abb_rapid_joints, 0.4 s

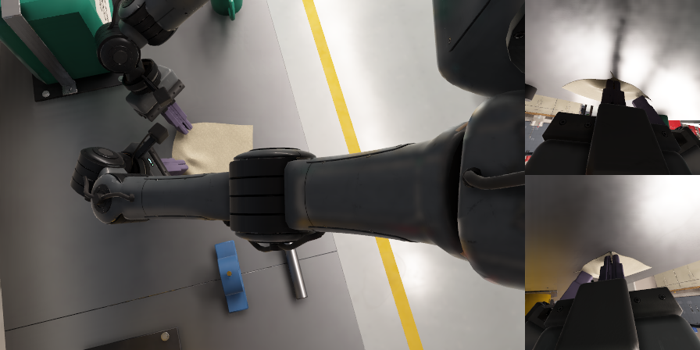R joints 26 -11 9 29 -32 -80 66, 391 -45 19, -44 32 -84, -59 -81 0, 2. L joints 25 -11 9 30 -30 -80 64, 391 46 19, -44 -32 -84, 58 -81 1, 1. Torso joints 735. Base. Camera 228 302 875, -1 -28 -96, -100 -4 2
T_ROB_R: MoveAbsJ [25.9,-10.5,8.8,28.9,-31.8,-79.5,65.8], vmax, fine, tool0;
T_ROB_R: g_MoveTo 2.1;
T_ROB_L: MoveAbsJ [25.2,-10.8,9.2,30.3,-30.4,-80.3,64.0], vmax, fine, tool0;
T_ROB_L: g_MoveTo 0.7;
Set_torso [735.1];
Set_base [0.0,0.0,0.0];

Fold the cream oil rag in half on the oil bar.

T_ROB_R: MoveAbsJ [25.8,-10.7,8.6,28.7,-31.5,-79.1,65.8], vmax, fine, tool0;
T_ROB_R: g_MoveTo 5.4;
T_ROB_L: MoveAbsJ [24.9,-10.9,9.0,30.3,-30.3,-80.1,64.1], vmax, fine, tool0;
T_ROB_L: g_MoveTo 5.1;
Set_base [-0.1,0.2,0.0];
